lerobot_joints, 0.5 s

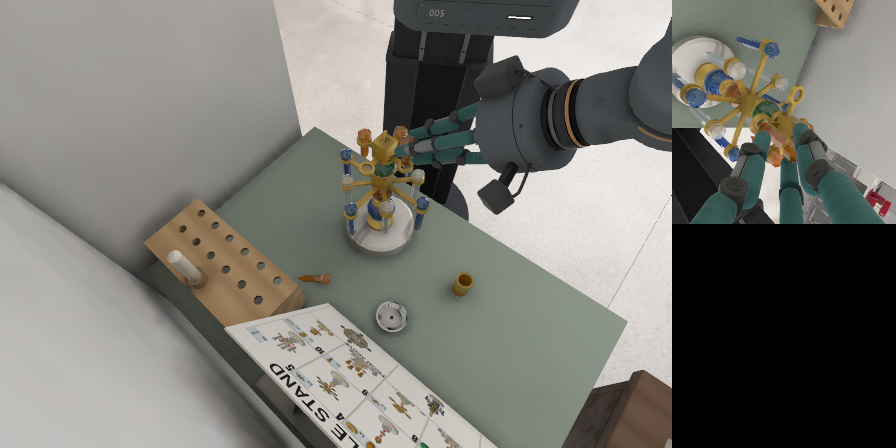R joints -73 70 46 95 -68 85 149, 419 -27 288, -31 -66 -68, 65 -67 36, 26. Torso joints 876. Base. Camera 792 -33 706, -48 -17 -86, -21 97 -7
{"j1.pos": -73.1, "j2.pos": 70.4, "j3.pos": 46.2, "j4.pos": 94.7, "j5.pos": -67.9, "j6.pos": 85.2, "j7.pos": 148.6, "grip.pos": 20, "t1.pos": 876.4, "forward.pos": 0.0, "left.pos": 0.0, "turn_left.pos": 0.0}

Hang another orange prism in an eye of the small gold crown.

{"j1.pos": -73.6, "j2.pos": 70.9, "j3.pos": 48.8, "j4.pos": 94.5, "j5.pos": -67.6, "j6.pos": 82.7, "j7.pos": 151.3, "grip.pos": 18, "t1.pos": 876.4, "forward.pos": 0.0, "left.pos": 0.0, "turn_left.pos": 0.0}
